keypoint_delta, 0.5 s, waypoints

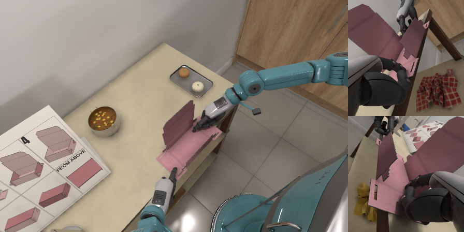R 91 699 370, -25 96 -9, -90 -27 -34, 0, tips 32 78 95, 29 109 121, 5 40 64. L -57 702 130, 5 96 28, -16 28 -95, 0, tips 32 -78 94, 29 -113 120, 6 -41 64. Base. Camera 1511, -5 86 51, 100 5 0

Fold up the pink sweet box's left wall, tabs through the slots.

R480471480521504508522508504t500500500i499500501m500500500 L500484495500498506500498506t500500500i501519506m500500500 B500500500
